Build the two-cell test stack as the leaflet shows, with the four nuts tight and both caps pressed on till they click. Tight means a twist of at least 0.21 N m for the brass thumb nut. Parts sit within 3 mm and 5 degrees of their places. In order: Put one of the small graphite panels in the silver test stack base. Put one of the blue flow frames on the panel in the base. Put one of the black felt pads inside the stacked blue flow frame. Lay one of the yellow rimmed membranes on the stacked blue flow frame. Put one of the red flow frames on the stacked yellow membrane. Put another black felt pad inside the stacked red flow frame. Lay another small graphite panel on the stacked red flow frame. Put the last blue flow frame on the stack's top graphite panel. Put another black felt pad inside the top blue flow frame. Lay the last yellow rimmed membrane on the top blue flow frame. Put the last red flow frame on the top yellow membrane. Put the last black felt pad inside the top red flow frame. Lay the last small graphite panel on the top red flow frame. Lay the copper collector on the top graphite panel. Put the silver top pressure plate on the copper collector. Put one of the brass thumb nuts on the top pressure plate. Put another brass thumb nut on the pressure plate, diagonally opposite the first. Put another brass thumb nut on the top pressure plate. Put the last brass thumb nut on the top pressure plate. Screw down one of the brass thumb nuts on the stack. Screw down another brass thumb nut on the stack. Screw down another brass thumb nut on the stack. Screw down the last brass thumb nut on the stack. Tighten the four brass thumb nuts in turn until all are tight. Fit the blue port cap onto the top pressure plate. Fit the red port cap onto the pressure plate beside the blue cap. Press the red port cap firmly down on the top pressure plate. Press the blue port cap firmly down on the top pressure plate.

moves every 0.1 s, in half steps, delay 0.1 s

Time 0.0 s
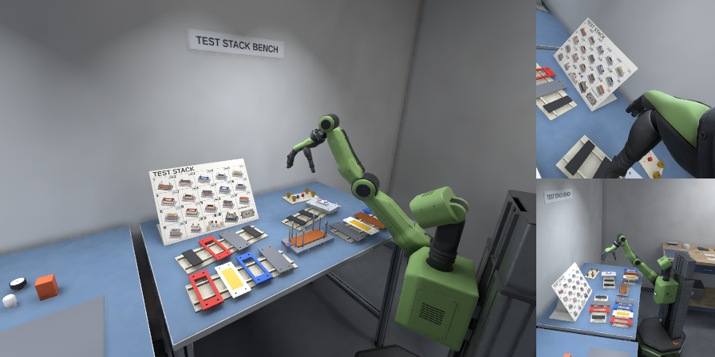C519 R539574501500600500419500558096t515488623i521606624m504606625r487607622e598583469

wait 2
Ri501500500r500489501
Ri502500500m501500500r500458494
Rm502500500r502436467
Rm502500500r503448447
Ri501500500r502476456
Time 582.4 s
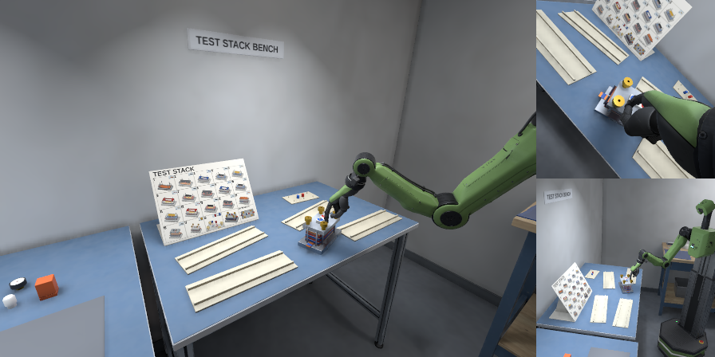C519 R572607442522595480430530564000t533578594i528609622m505540564r490537559e642584416

R484500469500476500500i501500500
R471500474500474500500i503501499
R458500477498478500500
R455500484i511504499
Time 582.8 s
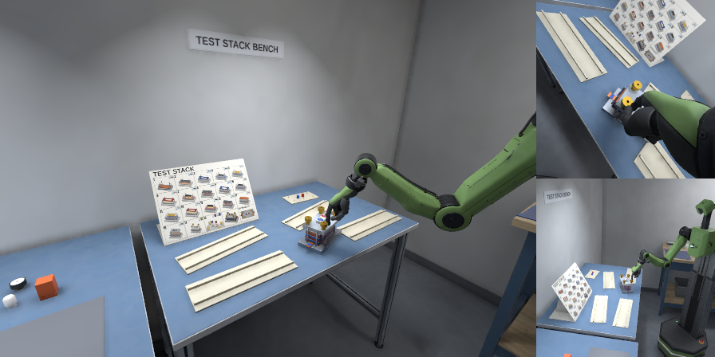C519 R570607440526595483422531555000t533578594i515603623m505540564r490537559e640583414

R458500496498498500500i515506499
R471502509499508502500i517509498
R489502515499516502500i517516496
R505502513499518502500i515519495
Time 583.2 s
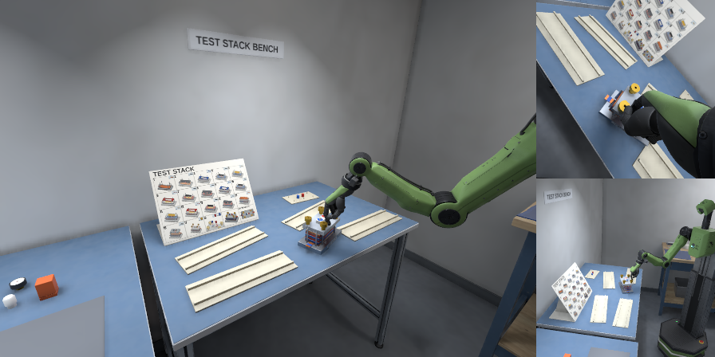C519 R569607443524595481427531561000t533578594i524590626m505540564r490537559e638582416

R516502508500516502500i513521494
R518502498i512519494
R514500480500494500500i510515493
R501498471500482500500i507511494
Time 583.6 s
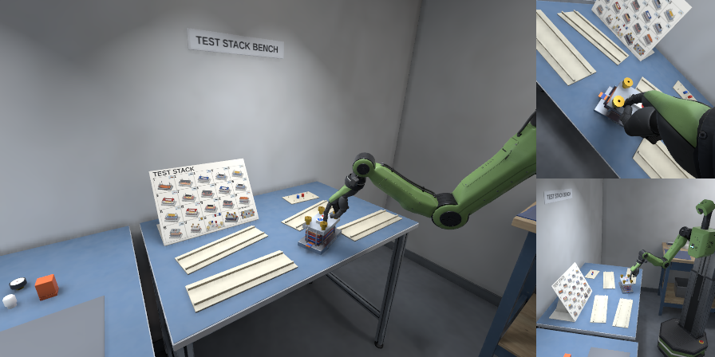C519 R572607443522595480430530565000t533578594i535614619m505540564r490537559e642584416

R483500465500474500500i506507495
R465498465500472500500i506503497
R453498468498474500500i509501498
R454498480498486500500i514501498
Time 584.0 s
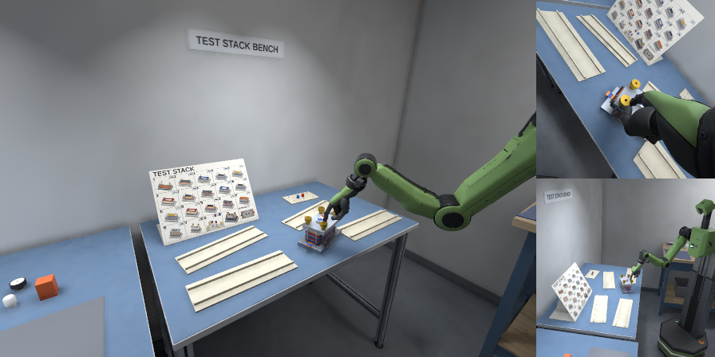C519 R571607441526595483423531556000t533578594i520619617m505540564r490537559e640583415

R464500494499500502500i519501498
R492500508500512500500i510492504
R522498524500522500500i496491505
R531496528500524502500i492490506
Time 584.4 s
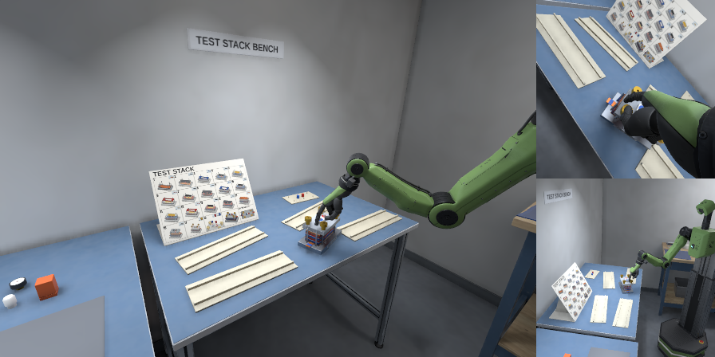C519 R567607443524595481428531562000t533578594i538618617m505540564r490537559e638582416

R520490522500518500500i492496503
R503480512500510500500i495495502
R497472503
R480472501500494500500i499498501
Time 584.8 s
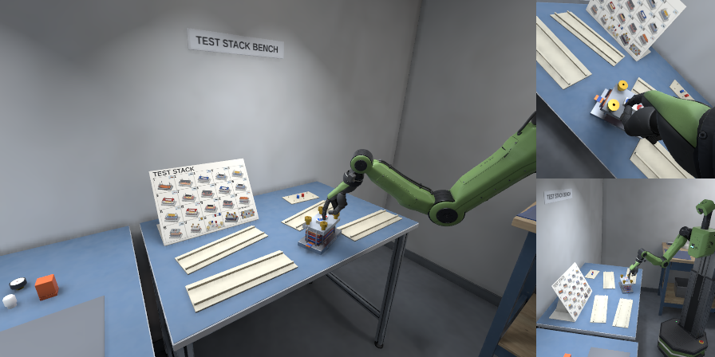C519 R570603446521595479434530569000t533578594i529610621m505540564r490537559e639581419

R450478506500482500500
R425490505500476500500
R417504503500476500500
R434508501500480500500
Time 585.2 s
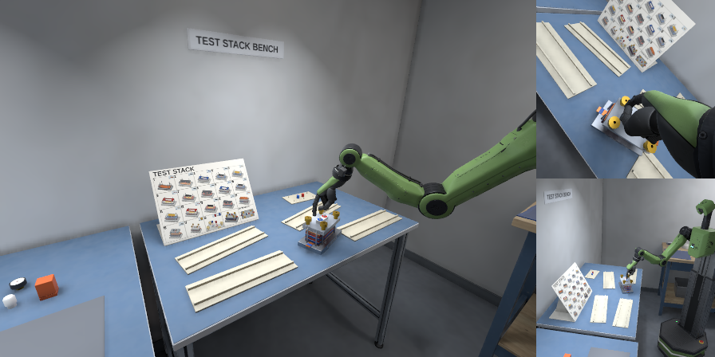C519 R556601447525595482424531558000t533578594i529610621m505540564r490537559e627573419

R469504501
hold
hold
hold
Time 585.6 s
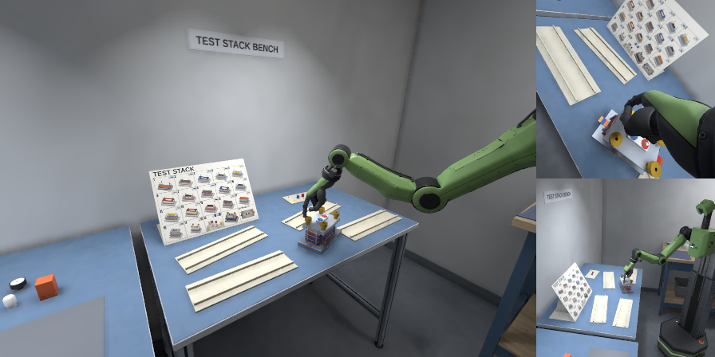C519 R552601447525595483422531554000t533578594i529610621m505540564r490537559e625571419

hold
R497514497
R497526495500498502500
R497528497
